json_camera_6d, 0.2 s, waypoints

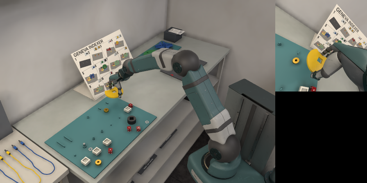R -121 2 1417, -3 82 57, -61 -47 64, 49, tips 15 5 125, 16 93 126, 6 45 63. Base. Camera 960, -1 -80 -60
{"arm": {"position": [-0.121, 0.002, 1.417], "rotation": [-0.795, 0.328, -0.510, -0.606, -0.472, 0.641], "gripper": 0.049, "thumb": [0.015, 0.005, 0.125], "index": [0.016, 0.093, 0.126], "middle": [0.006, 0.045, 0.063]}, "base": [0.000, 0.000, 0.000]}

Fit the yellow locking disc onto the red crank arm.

{"arm": {"position": [-0.121, 0.002, 1.417], "rotation": [-0.797, 0.322, -0.512, -0.603, -0.474, 0.641], "gripper": 0.035, "thumb": [0.017, 0.021, 0.123], "index": [0.016, 0.077, 0.127], "middle": [0.006, 0.045, 0.063]}, "base": [-0.117, 0.007, -0.132]}
